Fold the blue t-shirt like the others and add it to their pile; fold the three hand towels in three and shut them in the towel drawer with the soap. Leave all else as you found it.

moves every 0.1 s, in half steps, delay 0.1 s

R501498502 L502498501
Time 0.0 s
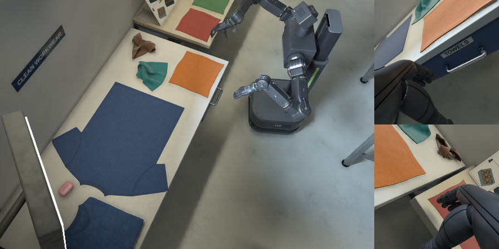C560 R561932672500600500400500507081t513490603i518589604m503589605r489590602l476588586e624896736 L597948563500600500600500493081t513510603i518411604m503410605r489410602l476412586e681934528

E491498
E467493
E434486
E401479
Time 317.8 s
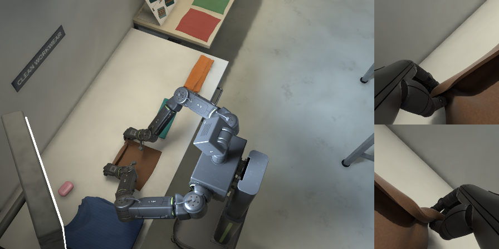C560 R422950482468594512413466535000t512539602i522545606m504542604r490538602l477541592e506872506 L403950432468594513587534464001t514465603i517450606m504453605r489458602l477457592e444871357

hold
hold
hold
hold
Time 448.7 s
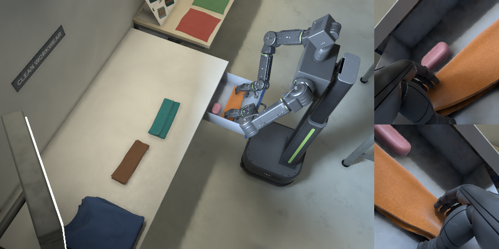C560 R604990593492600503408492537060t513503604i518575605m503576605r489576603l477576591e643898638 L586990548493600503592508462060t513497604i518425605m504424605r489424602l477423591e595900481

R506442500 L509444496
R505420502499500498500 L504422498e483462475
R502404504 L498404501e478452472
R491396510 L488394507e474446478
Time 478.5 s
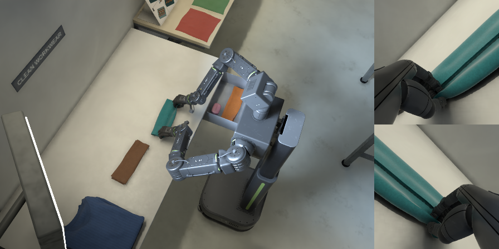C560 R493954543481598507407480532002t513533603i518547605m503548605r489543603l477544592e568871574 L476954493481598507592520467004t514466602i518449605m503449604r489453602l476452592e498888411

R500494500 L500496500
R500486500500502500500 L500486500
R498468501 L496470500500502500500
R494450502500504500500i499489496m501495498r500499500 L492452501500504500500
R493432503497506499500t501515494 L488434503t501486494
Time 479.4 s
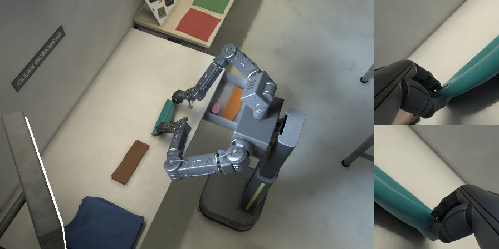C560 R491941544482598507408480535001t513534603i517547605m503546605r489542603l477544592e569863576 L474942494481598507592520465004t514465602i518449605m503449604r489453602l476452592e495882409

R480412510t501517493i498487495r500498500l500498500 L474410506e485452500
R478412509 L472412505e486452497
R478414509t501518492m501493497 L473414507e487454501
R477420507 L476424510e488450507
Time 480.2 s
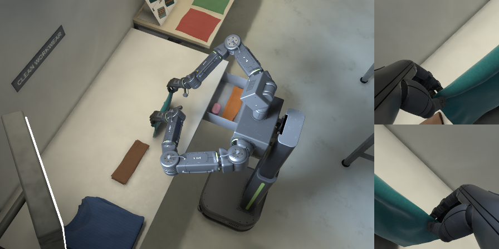C560 R484916547482598507409480536000t513533604i517547606m504546605r489540603l477542592e570848577 L466917497482598507591520464004t514465602i518449605m503449604r489453602l476452592e490866410

hold
Rl500499500
hold
hold
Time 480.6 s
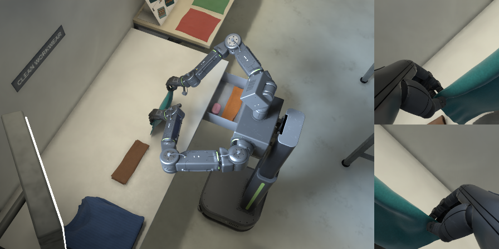C560 R483914547482598507409480536000t513533604i518547606m504546605r489540603l477541592e570846577 L465914498482598507591520464004t514465602i518449605m503449604r489453602l476452592e490862411

hold
hold
hold
hold
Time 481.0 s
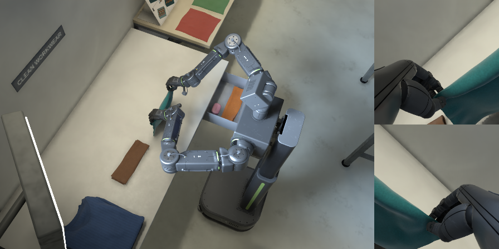C560 R483914547482598507409480536000t513533604i518547606m504546605r489540603l477541592e570846577 L465914498482598507591520464004t514465602i518449605m503449604r489453602l476452592e490862411

hold
hold
hold
R502502499501500502500 L500502500501500504500
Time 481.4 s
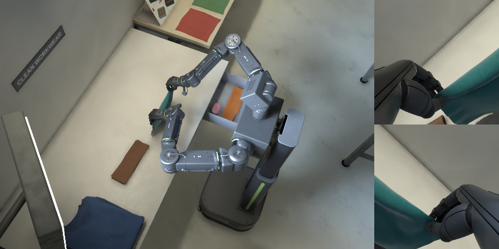C560 R483914547482598507409480536000t513533604i518547606m504546605r489540603l477541592e570846577 L465914498482598507591520464004t514465602i518449605m503449604r489453602l476452592e490862411

R501508497503502507500 L498506501503502507500
R502520499505502513500 L497516503505502513500
R506530498507504519500 L501526502507504517500
R519536493507502517500r500499500 L513536495507502517500
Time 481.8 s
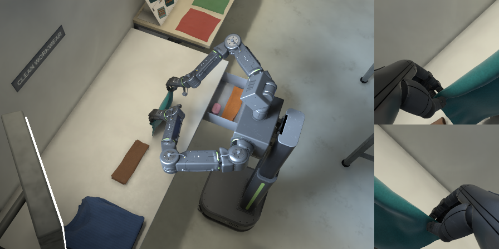C560 R483915547479597508409477536000t513533604i518547606m504546605r489540603l477541592e570848577 L464915498479597509590523464004t514465602i518449605m503449604r489453602l476452592e490863411

R531542485506502515500 L532542487508502514500
R549548476504500511500 L549548478506500510500e507534491
R560552473 L560552473
R563554475 L560554473501500504500
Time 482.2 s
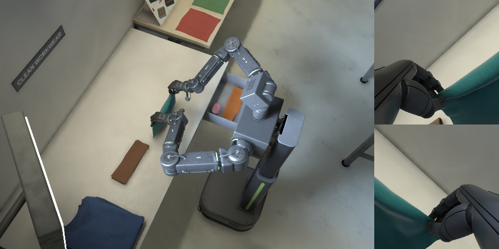C560 R486921546471595512412469536000t513534603i518547606m504546606r489539603l477541592e571855578 L467922497471595512588532464003t514465602i518449605m503449604r489453602l476452592e491868409

R559556476e506534500 L557558475
R554560478499500498500 L549560478499500498500
R548562481499500496500 L546564479499500496500i499512496
R547564479498500494500 L544564480498500494500
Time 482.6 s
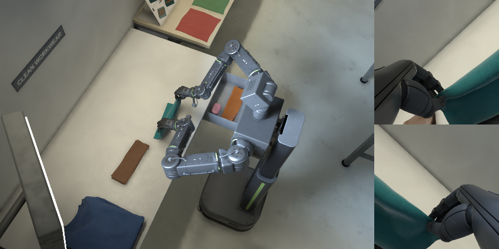C560 R496930542470594512413467536000t513534603i518547606m504546606r489539603l477541592e573860579 L476931493469594513587533465003t514465602i518449605m503449604r489453602l476452592e492874408

R544562480498500494500 L545564482498500494500e512534502
R543564478497500493500 L545564482497500493500t501486494r500501500e510530504
R539564480496500489500 L545564484496500489500l501501500
R536560481496500489500 L541560484495500487500m500504499
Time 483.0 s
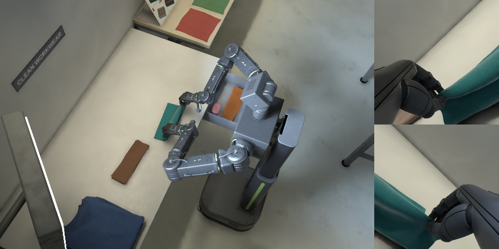C560 R503941539472595511412470536000t513534603i518547606m504546606r489539603l477541592e574866578 L483941490472595512588530464003t514465602i518449605m503449604r489453603l476452592e494880408

R533554485496500489500e494524491 L536554483495500487500
R528542489496500491500e496514495 L528540484496500491500
R521530494497500493500 L520528490m501505499r500501499
L510516494499500496500t501485494i499512496
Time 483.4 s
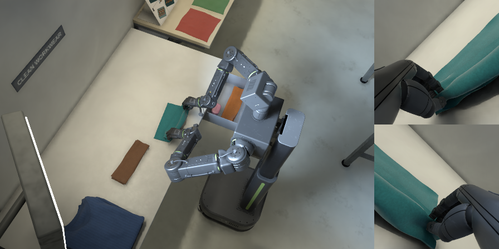C560 R508950536478597509410476537000t513533603i518547606m504546606r489539603l477541592e573871577 L489950488479597509590523464003t514465603i518450605m503449605r489453603l477453592e496885408

R506508498 Lr500501500
Lr500502500l500501500
L502500499t501484493i499513496m500505498
hold
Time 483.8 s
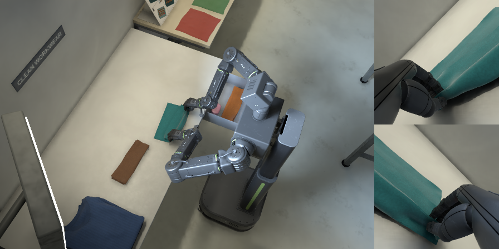C560 R509952536480598508410478537000t513533604i518546606m504546605r489539603l477541592e573871577 L490952487480598508591522463003t514465603i518450606m504450605r489454602l477453592e497886408

Lt501483493l500501500
Li499513495m500505498r501502500
Rm500494497r500501500l500501500 Li499512495r501501500
Rt501509497i500495498m500501499r500507501l498506501 Lt500492496i500505497m500500499r500495501l498495501
R502498499t500491500i500510500m499513500r499517501l497519502 L499496498t499510500i500492499m500489500r500488500l498484501
R502496499499500498500t499479501i500520500m500516500r499527501l499525500 L501494497499500498500t499522501i500483500m500484500r500480500l500482501
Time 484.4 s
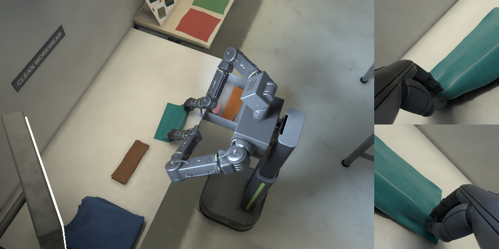C560 R509952536480598508410478537001t513533604i518547606m504546605r489541603l477542592e573871577 L490952487480598508591521463003t513466603i518450606m503450605r490455603l477453592e497886408

R504494499499500496500t499476501i499521499m500519500r500519499l501519499 L503490497t499525501i500482500m500483500l500484500
R504492499t499483501i499517499r502509498 L505490496t500517501i500488500m500490500r500490499l501490499
R504490499t500493500i500506499r501505499l502506499 L505490496499500498500t500507500i500496500m500496500r500494499l501494499
Ri501500500l501504499 Lt500501500
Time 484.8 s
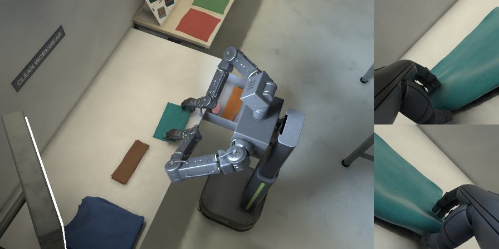C560 R510951536481598507409480537043t512512605i517568605m504566605r489564603l476566593e573871577 L490951487481598508591521463044t512488604i518432605m503432605r490435603l476433593e496885408

hold
R502498499i500498500 L502498499
hold
hold
R501492497499500498500t500505500i500495500m500495500r500495500l500495500 L502492499t500494500i500505500m500505500r500505500l500503500
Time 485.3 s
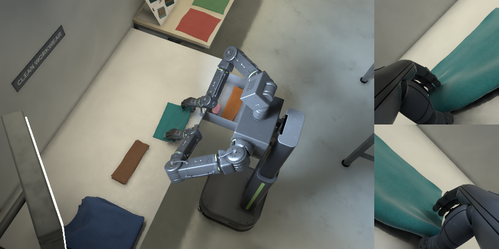C560 R510951536482598507409480537046t513510605i518568605m504568605r489568603l477570592e574870577 L491950487482598508591520463046t513490604i518432606m503431605r489432602l477430592e496885408

R501482497499498496500 L500482500499500498500
R500464496500496494500t500505500m500495500 L498468501498498494500i500505500m500505500l500503500e487470505
R499454496499494492500t500504500m500499500r500495499l500495500 L494456500497496493500t500495500m500501500r500505500l500506500e478446515
R492456497498494490500t501510498i500495499m500498499r500495499l500495500 L490460502496494489500t500499500m500501500r500501500l500500499e477440518
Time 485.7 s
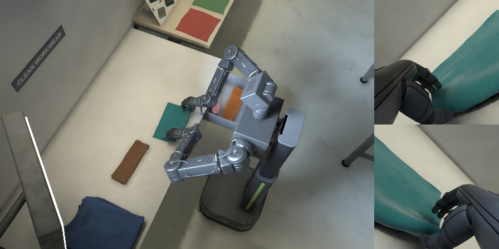C560 R510947536484598507408482536036t513515605i518563605m504563605r489563603l477565592e574869578 L490947487483598507591518464035t513484604i518437606m503437605r490437602l477434592e496883408

R485466500496492489500t500502500i500499500m500499500r500499500l500498500 L484470502495494487500l500500499e481446518
R469478504495492487500t500498500r500503500l500503500 L472480505495492487500l500499500e485452517
R454484510495492487500m500501501 L461486505495492487500t500501500r500499500e488458513
R436488513497492486500 L447488508495492487500e491466510
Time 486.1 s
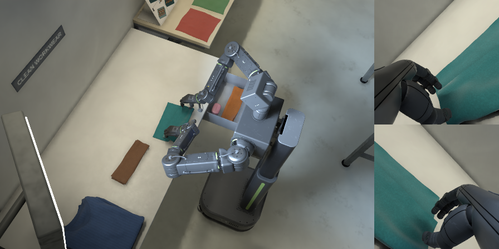C560 R507943536490599504406489533032t513518604i518562605m504562605r489562602l477563592e574863579 L487943488490599504594511466033t513483604i518438606m503437605r489437602l477435592e492875410

R422492516497494486500 L437488510497492486500e493472509
R412492516497494488500 L431490511497494488500
R412492516496494489500e443478467 L433496510497494488500
R428494514e454482471 L445496507
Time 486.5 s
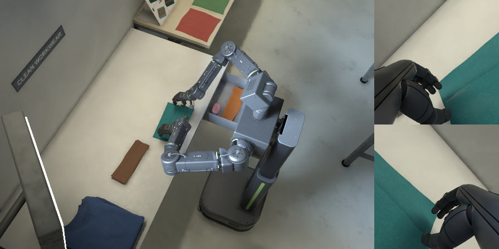C560 R495942539497600502404497529034t513516604i518562605m504563606r489563602l477565592e567859576 L478942489497600501595504470034t513484604i518438606m503437605r489437602l477435592e491870412

R447494513498496494500 L461496505498496494500
R470496510499498498500 L479498502
hold
hold
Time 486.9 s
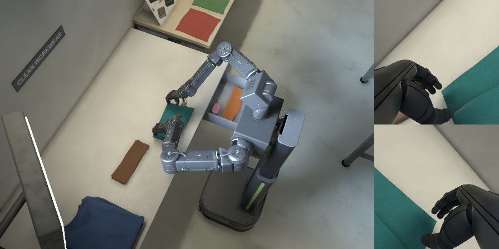C560 R487941541501600500404501527034t513516604i518562605m504563606r489563602l477565592e561856572 L471941490500600500596500472034t513484604i518438606m503437605r489437602l477435592e491868413

hold
R501498497
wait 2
R500504500 L498504501
R499510503500502500500 L494512502500502500500
R491524506500504500500 L487526505
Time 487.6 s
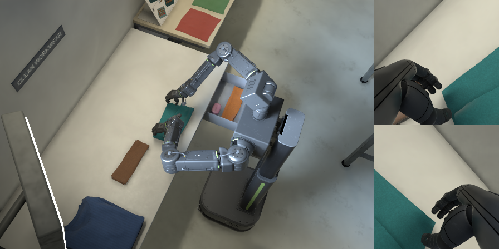C560 R486941541501600500404500527034t513516604i518562605m504563606r489563602l477565592e561856572 L471942490500600500596500472034t513484604i518438606m503437605r489437602l477435592e491868413

R487538510500506500500 L480538510500504500500
R483548511501506502500 L475544512501506502500
R481552512499506503500 L473546513501506502500
R485544510 L477538512
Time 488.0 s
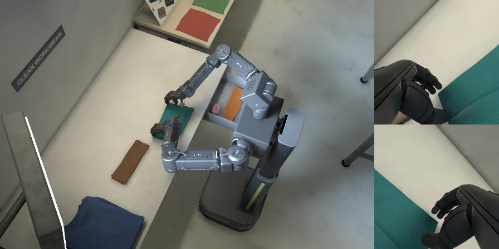C560 R484946542501600500405501530034t513516604i518562605m504563606r489563602l477565592e559860570 L468947492500600500595500470034t513484604i518438606m503437605r489437602l477435592e492871415

R490532506501504502500 L484528509502504499500
R495518504 L491516506
L496506501
hold
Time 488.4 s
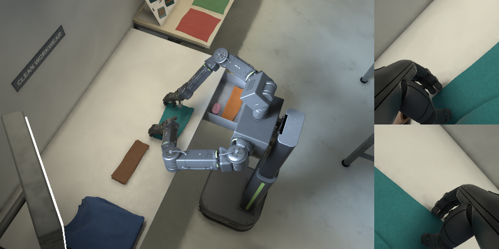C560 R482953544500600500405500532034t513516604i518562605m504563606r489563602l477565592e557865568 L465952494500600500595500468034t513484604i518438606m503437605r489437602l477435592e493874418

R501500497500500500500
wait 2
R502500499
L501500497
R502502499 L502502499
R502504499 L502504499
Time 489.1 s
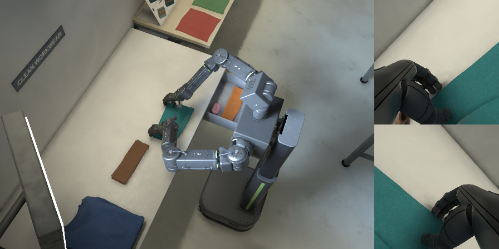C560 R482953544500600500405500532034t513516604i518562605m504563606r489563602l477565592e557865568 L465953494501600501595500468034t513484604i518438606m503437605r489437602l477435592e493875418

R502506499 L502506499
R502506499 L502506499
R502506499 L502506499
L502506499
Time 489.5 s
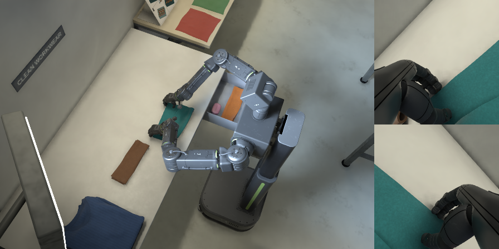C560 R482954544500600500405500532034t513516604i518562605m504563606r489563602l477565592e557866568 L465954494501600501595500468034t513484604i518438606m503437605r489437602l477435592e493875418

R502504499 L501506497
hold
Rm500500499
Rt500501500
Rm499500500
Ri500501501 Lt500501500
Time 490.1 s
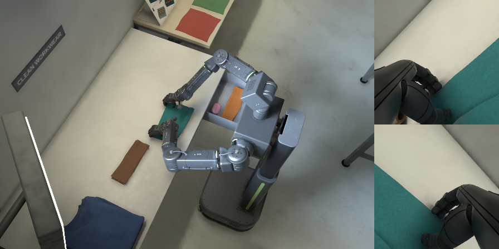C560 R482954544500600500405500532034t513516604i518562605m503563605r489563602l477565592e557866568 L465954494501600501595500468034t513483604i518438606m503437605r489437602l477435592e493876418

Rt499501501
Rt500503500i500498500m500498500r500497500l500497500 Lt500498500i500504499m500503500r500502500l500502500
Rt500505500i500495499m500496500r500495500l500495500 L502502499t500496500i500505499m500505500r500505500l500504500
Rt500506500i500495500l500495500 Li500505500
Rt500501500i500499500m500501501r500496500l500496500 Lt500496500m500503500l500503500
Rt501509498i500496499m500499500r500495500l500495500 Lt500493499i500502500r500505500l500505500
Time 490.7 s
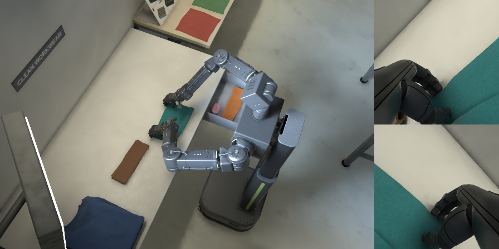C560 R482954544500600500405500532028t513518605i518559605m503559605r489559602l477561592e557866568 L465954494501600501595500468028t513482604i518442605m503441605r489441602l477439592e493876418

Rt501517495i500491498m500496499r500495500l500495500 Lt501485496i500507498m500504499r500505500l500506500
Rt502522493i500489497m501494498 Lt502479494i499510497m500506499r500505500l500505500
Rt501516495 Lt502484495l500503500
Rt501506499i500495499m500497500r500498500l500498500 Lt501494499r500503500l500503500
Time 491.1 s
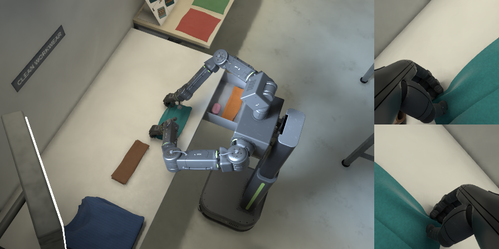C560 R481955544500600500405500532009t513533601i518552604m503555604r489554602l477555592e557866568 L465955494501600500595500468009t513468601i517448604m503445604r489446602l477445592e493876418

Rt500499501i500498500m500499501r500498500l500498500 Lt500500501i500502500r500503500l500503500
Rt500497502r500497500l500497500 Lt499502501i501501500m500501500r500503500l500503500
Rt499496502i500499500m500500501r500497500l500497500 Lt499504501i501501500r500503500l500503500
Rt500499501i500498500m500499501 Lt499502501i500502500m500502500
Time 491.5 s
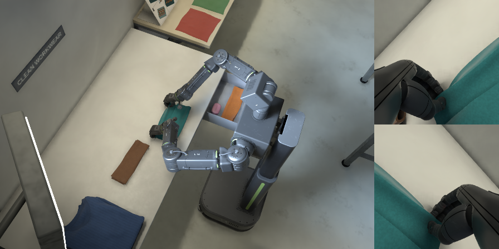C560 R481955544500600500405500532006t514534601i518551604m504553604r489551602l477553592e557866568 L465955494500600501595500468006t514466602i517449604m503447604r489450602l477448592e493876418

Rt500507498i499495499m500497500 L502502499t500494498i500505499m500503499
Rt501513495i499492498m500496499r500499500l500499500 Lt501488496i499508498m500504499
R501504497t501513495i499492498m500496499r500498500l500498500 Lm500504499r500501500l500501500
Ri500491497m500496499 Lt501488496i500508498m500504499
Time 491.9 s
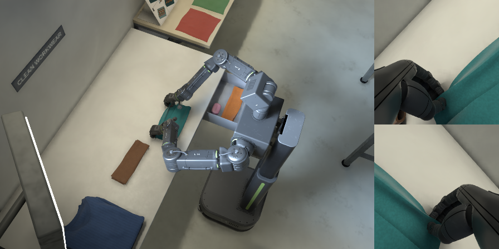C560 R481955544500600500405500532003t513534602i517549604m504551604r489549602l477551592e557866568 L465955494500600501595500468005t513467602i518450604m503449604r490452602l477450592e493876418

R502502499i500492498r500498500l500498500 L499504498t501488495i500509497m500505499r500502500l500502500
Rt501509497i500493498m500498500r500498500l500498500 Lt501489496
Rt501505498i500495499m500499500 Lt501492497i500507498r500502500l500502500
R502504499t500503499i500496499r500498500 L501502497t500495499i500506499m500503500
Rt500501500i500497499l500499500 Lt500498499i500504499m500502499
Rt500500501i500498500m500500501 Lt500499500m500502499r500501500l500501500
Rt500499501 Lt499500500i500503499r500502500l500501500
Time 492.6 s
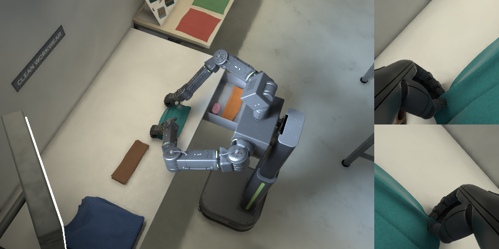C560 R481955544500600500405500532003t513534603i518548605m504549604r489545602l477547592e557866568 L465954494500600501595500468004t514467603i518451605m503450605r489455602l477453592e493876418

Rt500498501i500499500 L502504499t499501501i500502500m500501500
Rr500499500l500499500 Lr500501500
Lt499502501i500501500
Rt500501500i500498500l500499500 Lt499500500i500502499
Rt501507497i500495498m500498499 Lt500494498i499506498m501503499
Rt501514495i499491497m500496499 L501502497t501487495i499509497m501505498
R503504497t502517493i499489496m500495498r500499500 Lt501484494i499511496m501506498
R503502497
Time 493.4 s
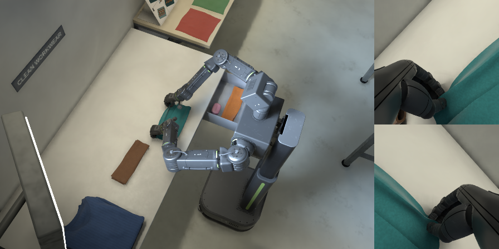C560 R481955544500600500405499532002t513533603i518548605m504548604r489544602l477546592e557866568 L465954494500600501595500468003t513467603i517451605m504451605r489456602l477454592e493876418

Rt502517493l500499500 L502504499l500501500
R502504499r500499500 Lt502484493i500512496m500504499r500501500
Rm500495498
Ri500488495l500499500 L499502498l500501500
R502502499 Lm500504498r500501500l500501500
Lt502484493i498512495
hold
Lm500504498l500501500
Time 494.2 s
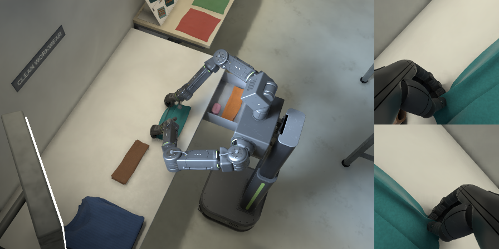C560 R481954544500600500405500532000t513534603i518547605m503547604r489543602l477544592e557866568 L465954494500600501595500468001t513466603i518451605m504454604r489458602l477456592e493876418

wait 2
R506498498 L502498499
R507492497 L504490499499500503500
R513478495501502502500 L508476499499502503500
R519460493 L513462499500502504500
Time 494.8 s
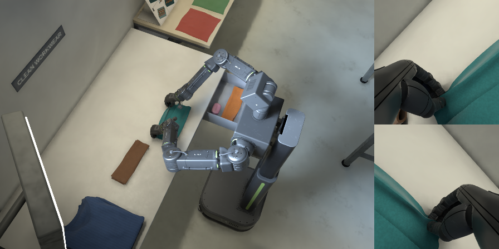C560 R482954544500600500405500532000t513534603i518547605m503547604r489543602l477544592e557866568 L465954494500600500595500468000t513466603i518452605m504454604r489458602l476457592e493876418

R526444490501504504500 L520446501501504504500t502484493
R533436487501504504500t502517492 L523436499502504506500
R537434485501504504500 L528432495
R537434485501502504500e526462522 L533432491501502504500e490464480
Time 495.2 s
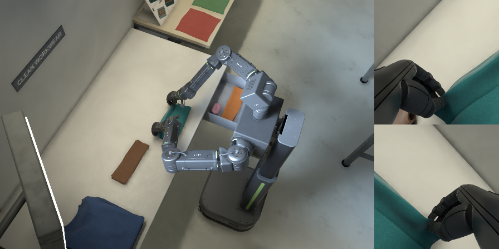C560 R486946542498600501406497534000t513535603i518547605m503547604r489543602l477544592e561863571 L467946494497600501594503466000t513466603i518452605m504454604r489458602l476457592e492873416

R540436486501502504500 L536434483501502504500
R542438485501500504500i499488496 L542436481501502504500
R543438485501500504500 L546436479502500506500
R545438484501500504500r500499500 L548438481e494458485
